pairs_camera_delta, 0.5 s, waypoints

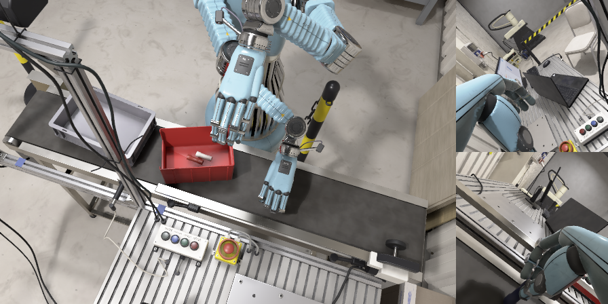R 159 158 1170, -8 58 81, -30 76 -57, 12, tips 16 72 127, 25 100 127, 6 103 128, -12 99 122, -28 103 106. L 1 -85 849, -3 46 89, 31 -84 44, 108, tips 16 -23 126, 25 -155 127, 6 -155 127, -11 -156 122, -28 -156 103. Camera 1917, 3 -46 -89

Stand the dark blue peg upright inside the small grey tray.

R: position x=+0 y=-1 z=-2 grip=-9 thumb thumb_x=+0 thumb_y=+7 thumb_z=+0 index index_x=+0 index_y=-7 index_z=+1 middle middle_x=+0 middle_y=-3 middle_z=+0 ring ring_x=+0 ring_y=-5 ring_z=+0 little little_x=+0 little_y=-5 little_z=+0 | L: position x=-1 y=+0 z=+0 rotation rx=+0.0 ry=+0.0 rz=+0.0
